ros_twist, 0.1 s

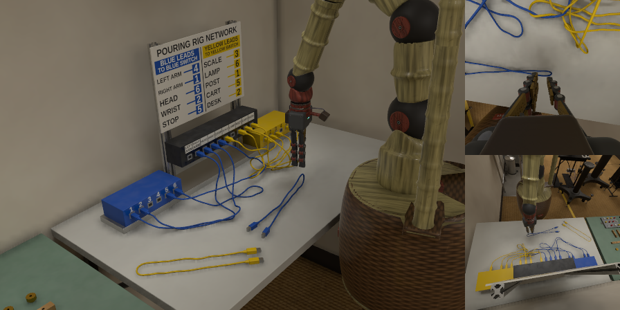R 389 -193 111, 0 0 -100, -2 -100 0, 21. Base. Camera -66 1212 864, 40 -80 -44, -90 -42 -6

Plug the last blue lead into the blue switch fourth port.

twist: {linear: {x: -0.016, y: 0.005, z: -0.079}, angular: {x: 0.00, y: 0.00, z: 0.00}}
gripper: {position: 0.021}
cmd_vel: {linear: {x: 0.000, y: 0.000}, angular: {z: 0.00}}
